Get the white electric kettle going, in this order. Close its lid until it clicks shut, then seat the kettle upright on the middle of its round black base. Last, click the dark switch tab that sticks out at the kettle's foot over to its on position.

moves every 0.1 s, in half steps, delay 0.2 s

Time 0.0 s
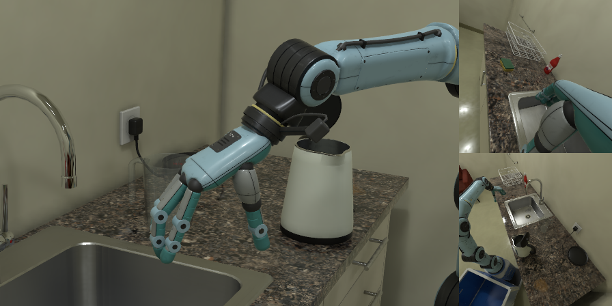C516 R498599482501600500406500465114t518487647i525624648m505625649r485625645l467623622e610549566

hold
Rt508504502i500504499m500501500
Rt544531501i502518492m500511498r500505499l500501500
Rt569567484i504534480m500527495r498514495l497505497
Rt561597460i506540471m500541486r496535482l492511492
Rt513604444i505529476m501543476r495535480l488519484
Rt479575455m501524484r496529479l489519482
Rt477536479i501506493m500515486r498511491l493511489
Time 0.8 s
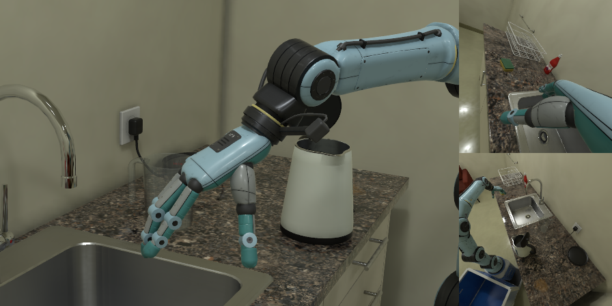C516 R498599482501600500406500465087t588548634i529654632m505652644r483641639l464627620e610549566

Rt489509496i500500499m500505495l497505494
Ri498478513m500490507r500494505
Rt502497502i497451513m500458519r502472515l501492505
Rt502497503i497437503m500434513r504445513l505468510
Rt502498501i498452491m501438498r504442503l507449504
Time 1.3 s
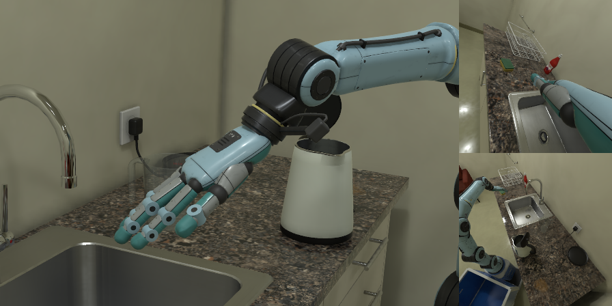C516 R498599482501600500406500465027t572619592i530655630m505673630r480665624l454640609e610549566

Rt505497501m501463491r502456493l506455495
Rt503497500r501480493
Rt502497501m500495498r500492496
Rr500496497l501496497
R502492515496502502500
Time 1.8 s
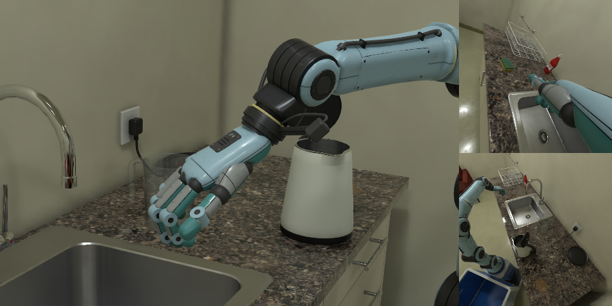C516 R498599482500600500406500465000t576616594i527596625m506602633r484597629l461585612e610549566

R506482542489504504500
R511466576479506506500
R515456601472506508500
R519448618468508509500
R521444625467510511500
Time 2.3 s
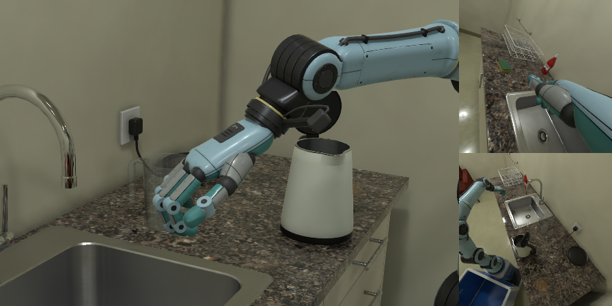C516 R498597488499600494406497466000t576614594i527596625m506600632r484593626l462582609e615548571

R519444628467510511500
R519444628467510511500
R517446626468510509500
R518448625468510509500
R518448625468510509500
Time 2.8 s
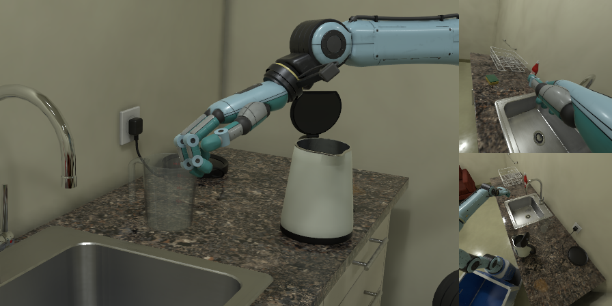C516 R502584514490594469405482475000t576614594i527596625m506600632r484593626l462581609e638548583

R521450625471510509500
R523454626471510509500
R523460629471508509500
R523462629472508508500
R526464626472508508500
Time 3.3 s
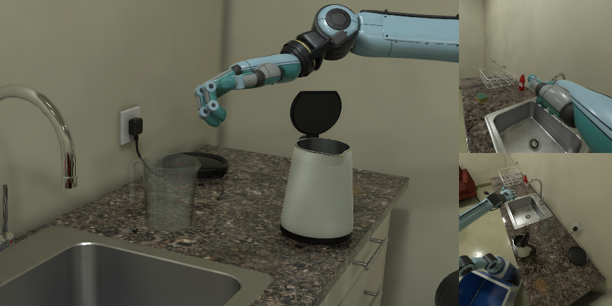C516 R506572541480583448405470488000t576614594i527596625m506600632r484593626l462581609e654551579

R528466626473508506500
R531470628473506506500
R530472630473506506500
R531474628473506506500
R531476625475506505500
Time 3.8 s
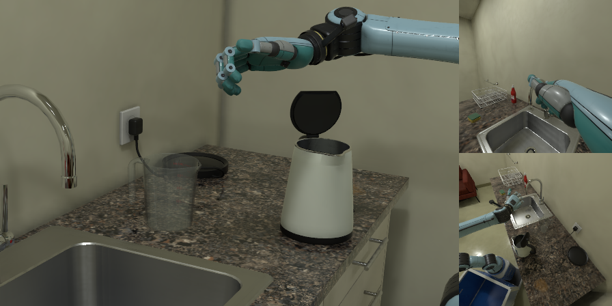C516 R512563570471568432407462502000t576614594i527596625m506600632r484593626l462581609e655553566

R531478625476506506500
R531480625478504504500
R531482628475504505500
R532482631475504505500
R533478630475504505500
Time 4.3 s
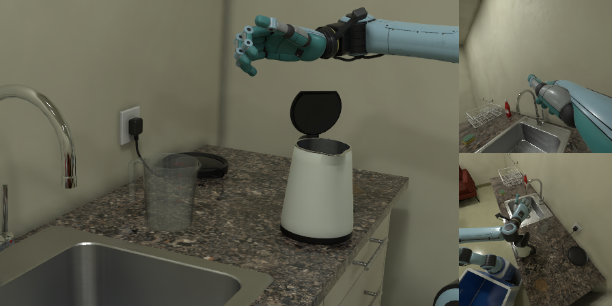C516 R519557598463552423411458515000t576614594i527596625m506600632r484593626l462581609e644551562

R531478628475504505500
R530480627475504505500
R533488624475504505500
R538498615476504506500
R544516599478502504500
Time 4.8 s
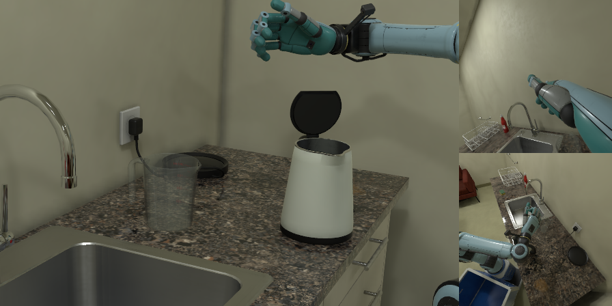C516 R526551626457535417414457527000t576614594i527596625m506600632r484593626l462581609e631549572

R547536580482502503500
R554558560485502502500
R560574544487500502500
R562578533489500501500
R557572523492498501500
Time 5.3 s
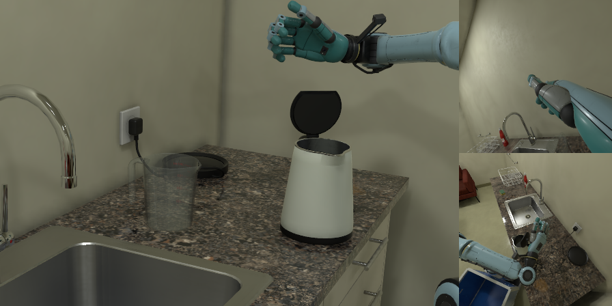C516 R536555648452521415417458536000t576614594i527596625m506600632r484593626l462581609e625550584

R542552513493498499500
R522530506
hold
hold
R498502499501498498500
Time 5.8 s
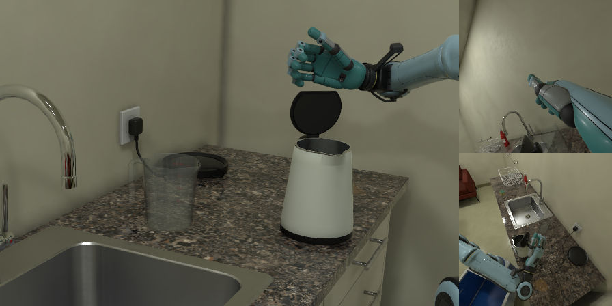C516 R547567653451514414418459540000t576614594i527596625m506600632r484593626l462581609e625551587

hold
hold
R502504489
R505508470
R511512451
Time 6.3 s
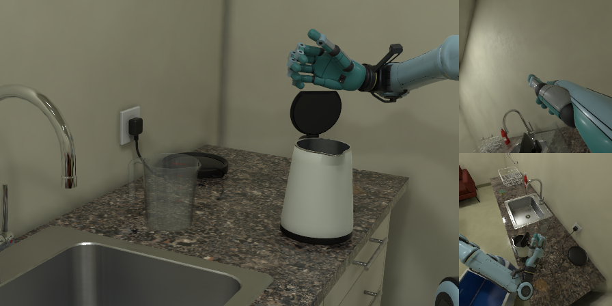C516 R547568653452515414417459539000t576614594i527596625m506600632r484593626l462581609e625551587

R514514441
R517512435
R517510435
R517506432501500498500
R516504429502498494500
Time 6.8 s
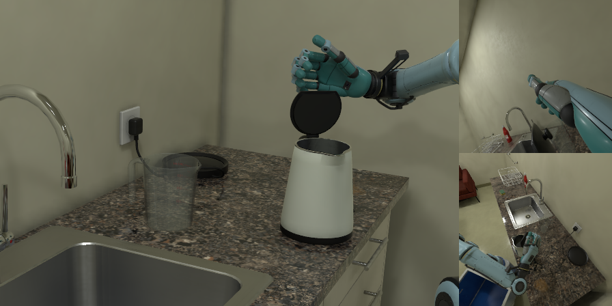C516 R550570643452515414418459539000t576614594i527596625m506600632r484593626l462581609e627551578

R519504424504498493500
R520508419505498491500
R520518419505500491500
R517528422505500491500
R514534435505500491500
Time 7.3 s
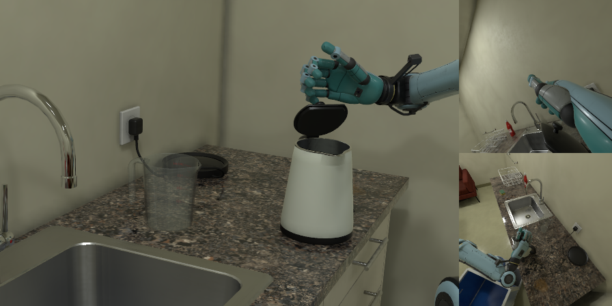C516 R553572627452518414416462538000t576614594i527596625m506600632r484593626l462581609e631552562

R510536453
R508534470504498495500
R506530478503498497500
R505528486
R504526490501500498500
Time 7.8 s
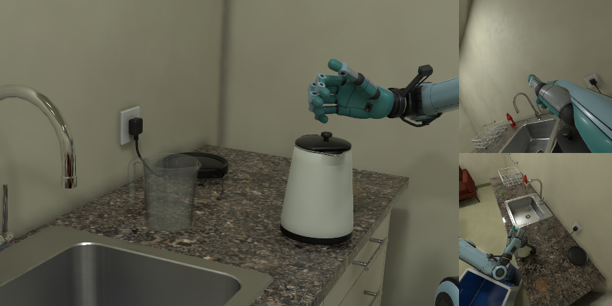C516 R556579613453523415414465538000t576614594i527596625m506600632r484593626l462581609e634555548

R502520494
hold
hold
hold
R499500502l497498500
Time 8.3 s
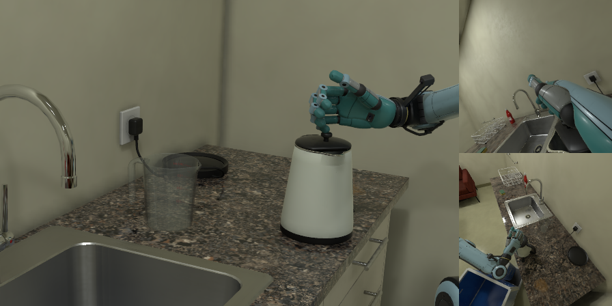C516 R557584611454524415414465537000t576614594i527596625m506600632r484593626l464583609e634556547

R493490518496498499500
R486478541493498496500
R478478571488498495500l497499499
R472488593487496494500l499500500
R465506607482494493500l501501500
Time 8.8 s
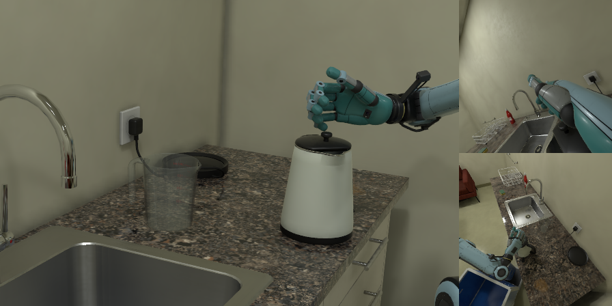C516 R556582615455524414413467537000t576614594i527596625m506600632r484593626l462581609e634555550

R460520613480494493500
R458528615480494493500
R458530612480494493500
R462536607478494492500
R466544603477494490500
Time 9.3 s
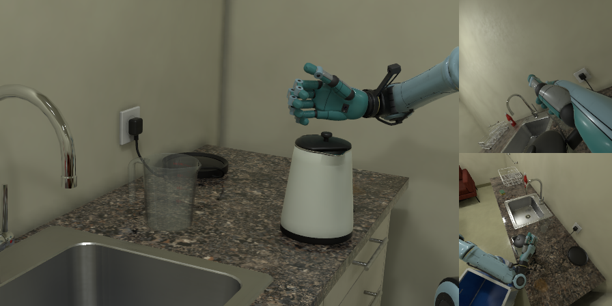C516 R548584639460514409410477536000t576614594i527596625m506600632r484593626l462582608e627552578

R469558593477492490500
R474572581474492490500
R476590567474492490500
R480600554472492489500
R482592542477492490500
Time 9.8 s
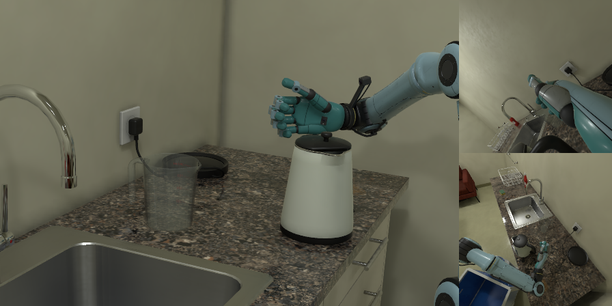C516 R541596660467500406406490533000t576614594i527596625m506600632r484593626l462582608e618555606

R485574532482494493500
R491544519490496496500
hold
R502504501498500499500
R500500500
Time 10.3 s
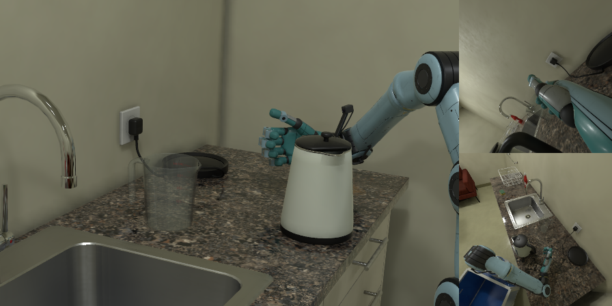C516 R537612668472488405404500529000t576614594i527596625m506600632r484593626l462582608e612563625

hold
R500498497
R498500477500498500500
R497500455500494500500
R493502432500492500500
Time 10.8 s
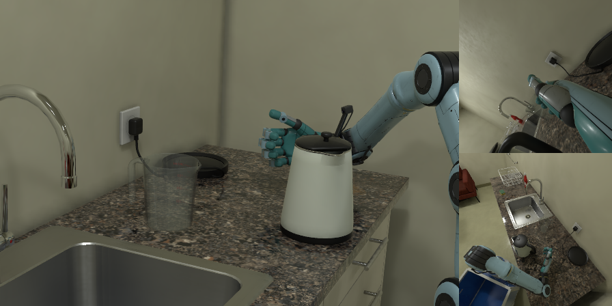C516 R537612667472488405404500529000t576614594i527596625m506600632r484593626l462582608e612563624

R492502421502490501500
R494504418500490500500
R499504422501492498500
R504502437501494498500
R508500451
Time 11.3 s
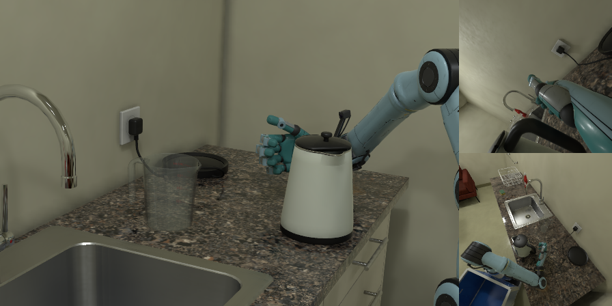C516 R536612652477487403403500523000t576614594i527596625m506600632r484593626l462582608e612561617

R512500462
R513500466
R511500478
hold
R501500498
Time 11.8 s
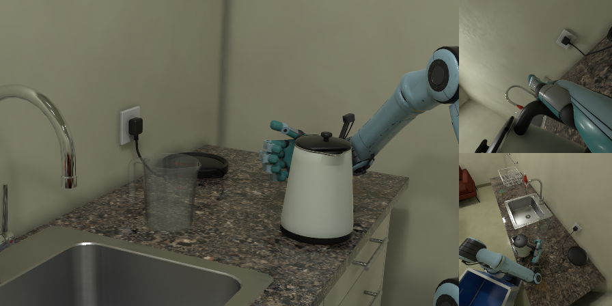C516 R538613642479488403402500521000t576614594i527596625m506600632r484593626l462582608e614558609

hold
Rt500500501
Ri500494503m499494504r500494503l498495503
Ri501494503m498494504r498494503
Ri501492501m499494504r499489496l499491497
Ri501489496m500488496r500489496l500491496
Ri500489496m501488496r501489495l501491496
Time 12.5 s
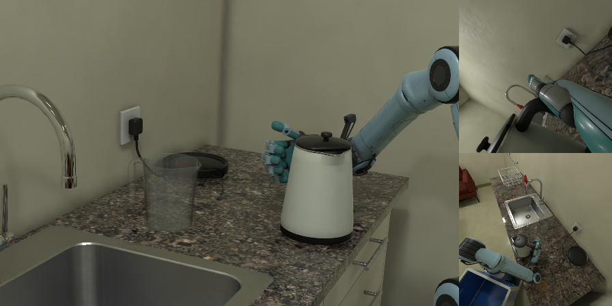C516 R539613641479488403402500521000t577614595i528591628m505596636r483589629l461578611e615558608

Ri500490495m501488495r501490495l502492495
Ri499490495m501489494r501490494l502493495
Ri499491494m500489494r502491494l502493495
Ri499491494m500490493r502491493l502494494
Ri499492493m500490493r501492493l503494494
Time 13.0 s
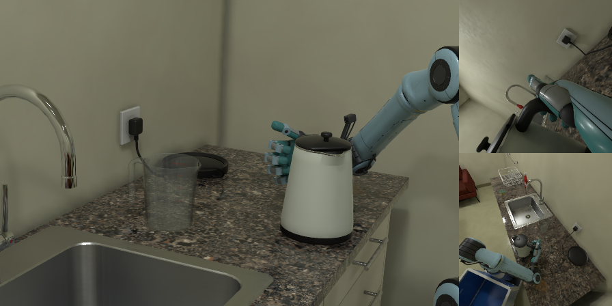C516 R539613641479489403402500521000t577614595i528576622m506579631r484572620l462565603e615558608

Ri499492493m500491493r501492493l503495494
Ri499493493m500491492r501493492l502495494
Ri499493493m500492492r501493492l501495494
Ri498494492m501493492r501494492l501495493
Ri498495492m501493491r501495492l502496493
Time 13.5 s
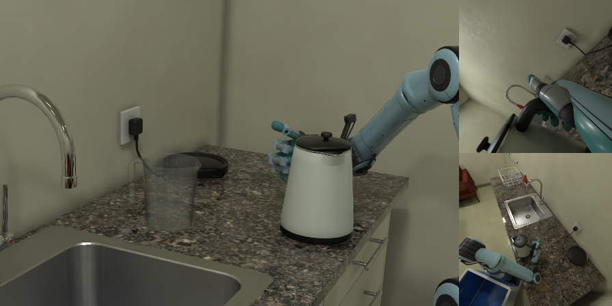C516 R539613641479489403402500521000t577614595i527562611m505564619r486559609l466556594e615558608

Ri499495492m500494491r501495492l502497493
Ri500495492m500494491r500496492l502497493
Ri500496492m500495491r500496492l501498493
Ri500497492m500496491r500497491l501498493
Ri500497492m500496491r501497492l501499493
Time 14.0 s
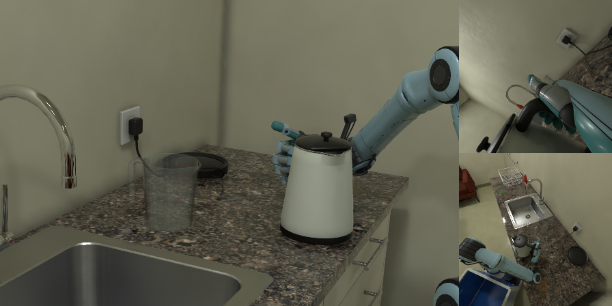C516 R539613641479489403402500521000t577614595i524554598m506553605r488550596l469550583e615558608

Ri500498492m500497491r501498492l501499493
Ri500498492m500497491r500498492l501499493
Ri500498492m500498491r500499492l501500493
Ri500498492m500499491r500499492l501500493
R500500503i500499492m500499491r500500492
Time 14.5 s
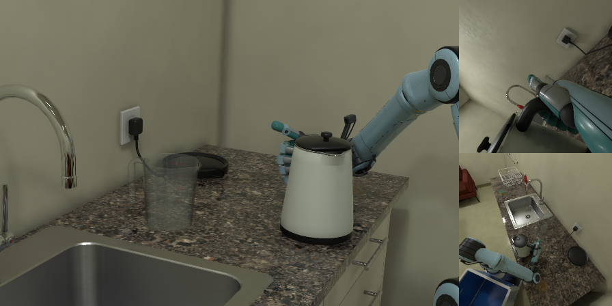C516 R539613641479488403402500521000t577614595i525550588m506547590r488546583l470547576e615558608

R500488503503498500500
R500474503i500499492m500501493r500500492l500500494
R502456501m501500492r500500492l500500493
R503444503i500499492m501500491
R503444500r501501492l500500494
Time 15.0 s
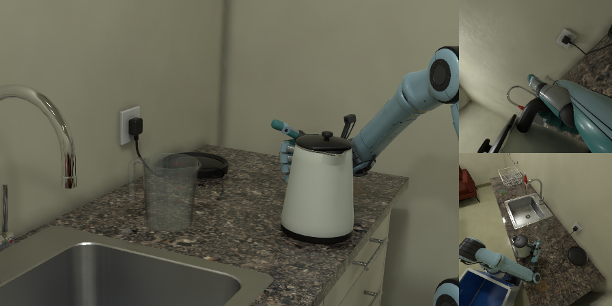C516 R539611641479487403402500521000t577614595i524548586m506545581r488544575l471546572e615558607

R503450500i500501493m501501493r502501492l500500494
R501466498m501502494r502501492l501501494
hold
hold
hold
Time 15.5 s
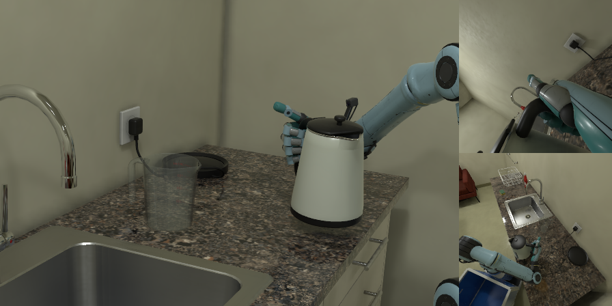C516 R539602641480488403402498520000t577614595i524546585m507542579r489542573l471544569e617556604

R500496500498500493500
R499494502497502492500
R493492518497506492500
R486486538497510492500
R473480564497518492500
